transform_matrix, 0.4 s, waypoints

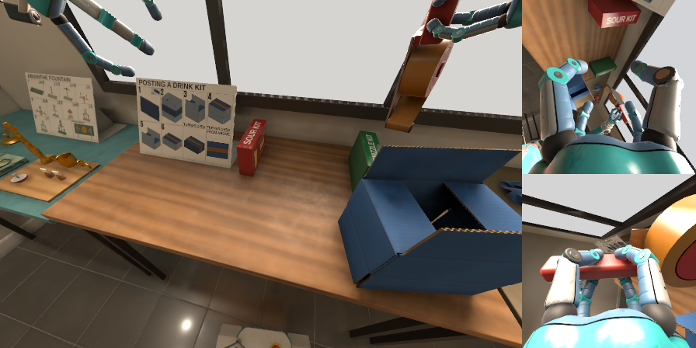R 587 -251 466, 64 73 -23, -49 16 -86, 27, tips 0 -19 122, 20 0 122, 0 21 123, -21 0 122. L 472 231 429, 46 -54 -70, 76 65 0, 80, tips 0 46 123, 46 0 123, 0 -47 123, -47 0 123. Base. Head 6 44. Camera 158 8 468, 72 8 -69, 10 -99 0
right matrix: 0.590 -0.488 0.642 0.587 -0.662 0.161 0.732 -0.251 -0.461 -0.858 -0.228 0.466; gripper: 0.027; thumb: 0.000 -0.019 0.122; index: 0.020 0.000 0.122; middle: 0.000 0.021 0.123; ring: -0.021 0.000 0.122
left matrix: -0.455 0.763 0.460 0.472 0.538 0.647 -0.541 0.231 -0.710 0.002 -0.704 0.429; gripper: 0.080; thumb: 0.000 0.046 0.123; index: 0.046 0.000 0.123; middle: 0.000 -0.047 0.123; ring: -0.047 0.000 0.123
base: 0.000 0.000 0.000
head: 0.104 0.766

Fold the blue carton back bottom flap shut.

right matrix: 0.452 -0.455 0.767 0.595 -0.659 0.409 0.631 -0.276 -0.601 -0.791 -0.115 0.498; gripper: 0.012; thumb: 0.000 0.009 0.105; index: -0.019 0.001 0.089; middle: -0.002 -0.021 0.086; ring: 0.019 0.001 0.089
left thumb: 0.000 0.045 0.123; ring: -0.046 0.000 0.123
